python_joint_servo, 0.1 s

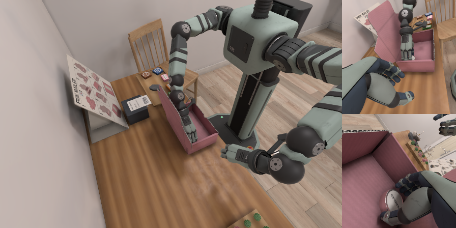R joints 99 -10 43 68 -2 -18 -76, 486 182 826, 4 13 -99, 1 99 13, 53, tips 13 6 105, 18 72 105, 3 72 106, -10 73 102. L joints 148 60 7 83 27 -66 -93, 431 391 972, -33 -27 -91, -63 78 0, 31, tips 13 -18 104, 18 -60 105, 3 -61 105, -10 -62 102. Torso joints 705. Base. Camera 724 565 1528, -24 -60 -76, -90 43 -6
right.servo_j([1.736, -0.181, 0.748, 1.195, -0.033, -0.323, -1.335])
right.gripper.move(0.053)
right.move_thumb(0.013, 0.006, 0.105)
right.move_index(0.018, 0.072, 0.105)
right.move_middle(0.003, 0.072, 0.106)
right.move_ring(-0.010, 0.073, 0.102)
left.servo_j([2.578, 1.039, 0.127, 1.451, 0.478, -1.151, -1.624])
left.gripper.move(0.031)
left.move_thumb(0.013, -0.018, 0.104)
left.move_index(0.018, -0.060, 0.105)
left.move_middle(0.003, -0.061, 0.105)
left.move_ring(-0.010, -0.062, 0.102)
torso.move(0.705)
base.move(0.000, 0.000, 0.000)

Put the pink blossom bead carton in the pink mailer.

right.servo_j([1.843, -0.149, 0.780, 1.280, -0.018, -0.334, -1.290])
right.gripper.move(0.054)
right.move_thumb(0.012, 0.006, 0.105)
left.servo_j([2.579, 1.040, 0.126, 1.452, 0.478, -1.151, -1.625])
left.move_thumb(0.013, -0.017, 0.104)
left.move_index(0.018, -0.061, 0.105)
